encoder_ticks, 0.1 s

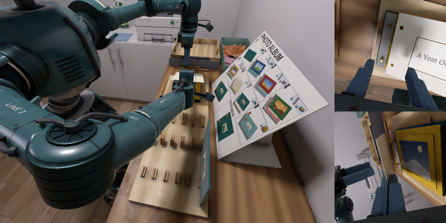R joints 93 21 -110 95 -8 17 3, 445 138 968, -1 93 -36, 1 -36 -93, 0. L joints 94 63 -85 110 -85 97 -133, 425 294 983, 0 0 -100, 0 -100 0, 50. Torso joints 360. Base. Camera 476 -388 1316, -15 69 -71, 98 20 -2
3104,2284,793,3124,1960,2236,2078,0,3121,2769,1082,3296,1079,3157,532,50,360,0,0,2048

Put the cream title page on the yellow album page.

3101,2268,794,3115,1960,2229,2081,0,3121,2769,1082,3296,1079,3157,533,50,360,0,0,2048
